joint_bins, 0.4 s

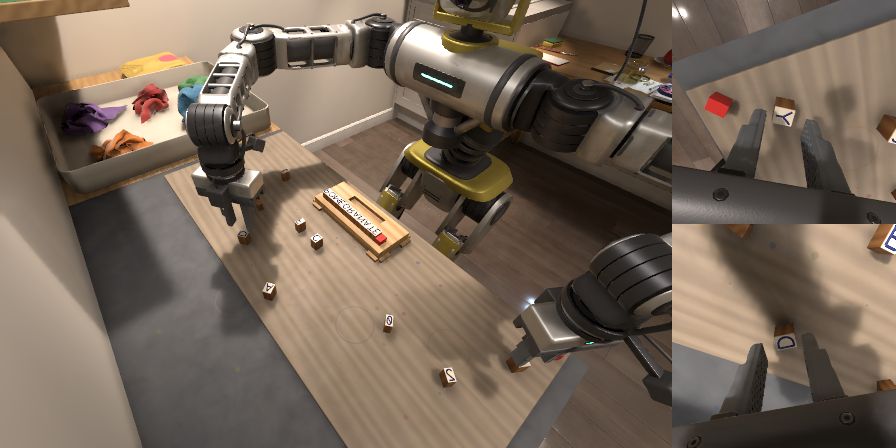R joints 92 22 -94 75 -88 88 -163, 523 -95 68, 1 0 -100, -59 81 0, 31. L joints 76 95 -77 122 91 -89 -93, 309 404 69, 0 0 -100, 86 -51 0, 32. Torso joints 325. Base. Camera 640 348 513, -43 -53 -73, -78 62 2

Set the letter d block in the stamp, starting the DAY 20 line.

120 127 125 126 123 120 128 72 128 128 128 128 128 128 128 74 128 128 128 128
